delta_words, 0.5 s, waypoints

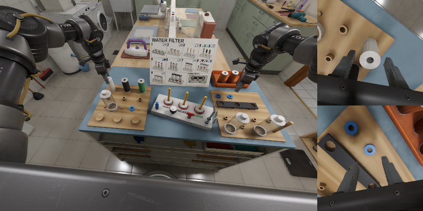R 472 480 493, 0 100 0, 50 0 87, 46. L -321 473 564, 0 100 0, -27 0 96, 60. Camera 1461, 0 80 60, 100 0 0

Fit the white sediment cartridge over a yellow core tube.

R right 0 tipaway 0 L right 1 down 40 tipaway 0 open 3
